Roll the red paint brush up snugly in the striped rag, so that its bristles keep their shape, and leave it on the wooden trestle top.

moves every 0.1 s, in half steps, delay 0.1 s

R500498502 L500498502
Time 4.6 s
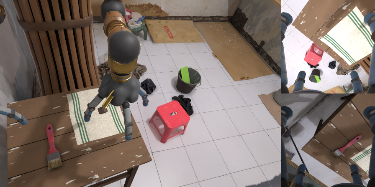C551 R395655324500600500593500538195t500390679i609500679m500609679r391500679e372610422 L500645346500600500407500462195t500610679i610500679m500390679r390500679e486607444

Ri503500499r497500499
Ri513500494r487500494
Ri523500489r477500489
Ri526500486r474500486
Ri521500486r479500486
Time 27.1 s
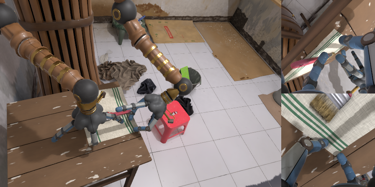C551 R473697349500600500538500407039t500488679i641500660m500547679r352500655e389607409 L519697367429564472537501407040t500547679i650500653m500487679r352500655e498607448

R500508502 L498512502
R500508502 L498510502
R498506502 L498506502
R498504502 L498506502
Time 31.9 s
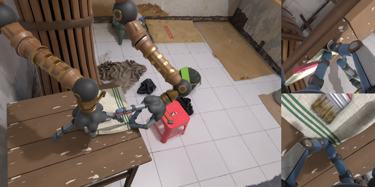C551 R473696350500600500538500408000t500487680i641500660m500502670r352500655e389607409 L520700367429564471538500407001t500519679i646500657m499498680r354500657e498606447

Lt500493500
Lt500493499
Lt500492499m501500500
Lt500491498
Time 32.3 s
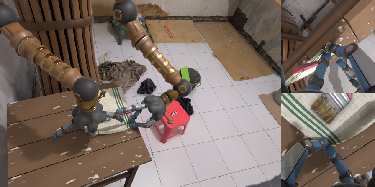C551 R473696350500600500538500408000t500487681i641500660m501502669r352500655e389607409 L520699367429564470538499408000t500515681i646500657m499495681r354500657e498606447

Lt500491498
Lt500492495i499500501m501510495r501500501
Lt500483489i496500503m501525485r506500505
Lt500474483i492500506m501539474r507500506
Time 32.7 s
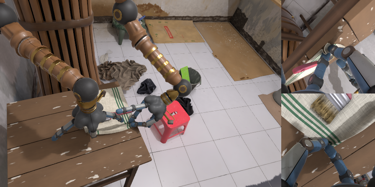C551 R473696350500600500538500408000t500487681i641500660m501502669r352500655e389607409 L520699367429564471538499407000t500513681i645500659m499495682r355500659e498606447

Lt500471481i492500506m501542470r508500506
Rt500498498i504500498m499510508r502500502 Li492500506r508500506
R498498500t500491498i502500500m499524512 Li492500506r508500506
R501496496t500485497i501500500m499532512 Li492500505r508500505
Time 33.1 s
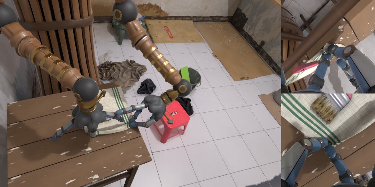C551 R473696350500600500538500408007t500484679i644500659m500510675r353500657e389607409 L520699367429564471538500407000t500513681i635500666m499496681r365500666e498606447

R501494494t500490499i502500499m500519505 Li492500505r508500505
R503494494t500497501m500504500 Li492500505r508500505
R503496494t500501501 Li492500505r508500505
R501498494m500496499 Li491500505r509500505
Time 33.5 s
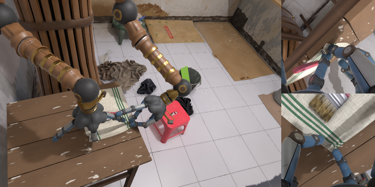C551 R474695348500600500538500408033t500475679i646500658m500527680r354500657e390607408 L520699367429564471538500407000t500513681i625500673m499496681r375500672e498606447

Ri501500499 Li492500504r508500504
R498502500 Li494500503
R498506502 Li496500502r505500502
R500510502i501499499
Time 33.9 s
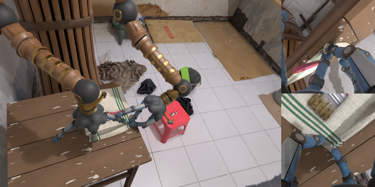C551 R474696348500600500538500407030t500475679i646500657m500525679r354500657e390607408 L520699367429564471538500407000t500513681i617500677m499496681r381500676e499606447

R500512500
R498512500
R498510500i499500500
R498506502
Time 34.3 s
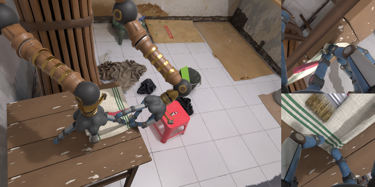C551 R474698348500600500538500407030t500475679i646500657m500525679r354500657e391607407 L520699367429564471538500407000t500513681i616500677m499496681r384500676e498606447

R498502502
hold
Ri500500501
hold
Rt500501500i500500501m500497499
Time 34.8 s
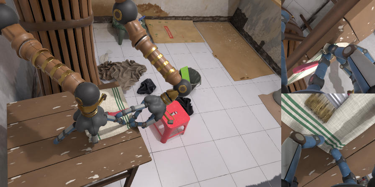C551 R474699348500600500538500408030t500475679i647500657m500525679r354500657e391607407 L520699367429564471538500407000t500513681i616500677m499496681r384500676e498606447

R498500502t500505500m500494499
hold
Rt500505500m500495500
Rt500505500m500496500
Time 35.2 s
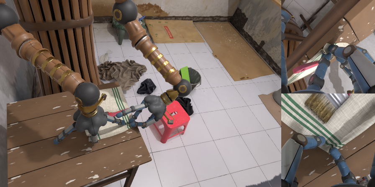C551 R474699348500600500538500408021t500479679i644500659m500520678r354500657e391607407 L520699367429564471538500407000t500513681i616500677m499496681r384500676e498606447

Rt500505500m500496500
Rt500505500m500495500
Rt500505500m500495500
Rt500505500m500495500
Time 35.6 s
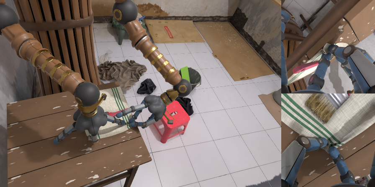C551 R474699348500600500538500408010t500485679i644500659m500515679r354500657e391607407 L520699367429564471538500407000t500513681i616500677m499496681r384500676e498606447

Rt500505500m500495500
Rt500506500m500495500
Rt500506500m500494500
R496496501498500500500t500507500m500493501 L495502503
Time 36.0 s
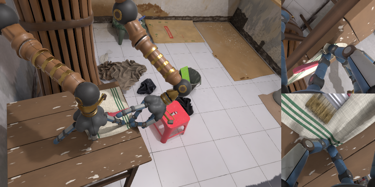C551 R474699348500600500538500408000t500491680i644500659m500510680r354500657e391607407 L520699367429564471538500407000t500513681i616500677m499496681r384500676e498606447

R495492503496500499500t500504498m500492500 L493494505498500498500
R495488505494500499500t500515492i500501500m500481490r503500503 L493486505494500497500
R497484508494500497500t500523486i496500503m500467479r507500506 L495482505494500497500
R496482510492500497500t500527482i492500506m500460470r507500506 L497482508494500497500t500476485i499500500m501533479r502500501
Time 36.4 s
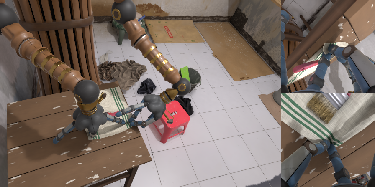C551 R474697349501600497538497408000t500495679i644500660m500506682r355500659e388608410 L519698367430564469538497408000t500513681i616500677m499496681r384500677e496607451

R494484509492500497500i491500507r508500506 L495484507492500497500t500481489i497500501m501523486r504500502
R494486511492500497500i495500504m500460470r508500506 L494484511490500496500t500483491i498500501m501521489r503500501
R494486513490500496500i498500501r508500506 L493484515490500498500i500499500r501500500
R493486517490500496500i499500500r508500505 L491484517490500498500i501500499r499500499
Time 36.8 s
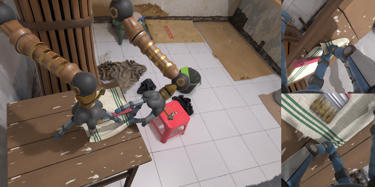C551 R473693350503600491538491408000t500497679i631500670m500507682r365500667e384609416 L518694369432565465538490408000t500513681i614500678m499495681r387500678e493609458

R493486519488500496500i499500501r508500505 L491486519488500496500
R491490521488500496500t500498500i495500503m500497498r508500505 L491490521488500496500t500482490i502500499m501523487r498500500
R488492522489500494500t500497500i502500498m500499497r499500499 L489490520488500496500t500484491i501500500m501521488
R491494521489500494500i508500494r490500493 L489492520488500496500t500481489m501525485
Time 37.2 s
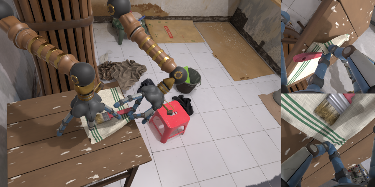C551 R472691354507598483537482409000t500495679i628500672m500508682r375500673e378610423 L517692373434564460537482409000t500513681i615500677m499495681r385500677e490610467

R490496523487500496500t500504497i512500491m500491493r486500490 L489496520488500496500t500482490m501523487
R491498521487500496500t500513492i506500496m500478485r493500495 L491498521488500496500t500484491m501522488
R491500521489500494500t500515491i497500502m500475483r502500501 L491498521488500496500
R493502519491500494500t500515490i492500505m500474482r506500505 L491502521488500496500
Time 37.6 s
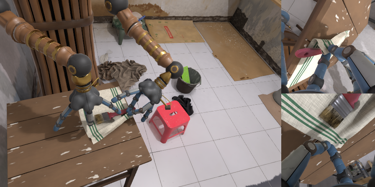C551 R470690358510596474536472411000t500496678i637500664m500508680r363500665e372610430 L515691377436563455536473411000t500513681i615500677m499496681r384500677e487610475

R491502517490500496500t500514491i493500505m500475483r506500504 L491504519488500496500
R491504517490500496500t500513492i494500504m500476484r507500504 L491506517490500496500t500482490m501523487
R491506517490500496500t500514491i495500503m500475483r505500503 L491504515490498498500t500483490m501521488
R492506513490500496500t500513492m500476484r503500502 L491504515492498499500
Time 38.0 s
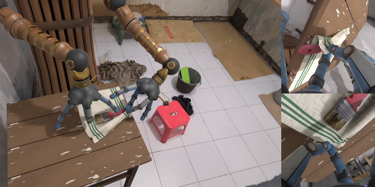C551 R468691362513594468536465413000t500496678i629500670m500508680r372500670e368610435 L513692381438561450535465413000t500513681i615500677m499496681r384500677e485610481

R494506511492500497500 L494504513492500497500
R494506511492500497500 L494506511492500497500
R494504509492500497500t500512492m500477485 L494506509494500499500
R495504507 L497504508496500499500
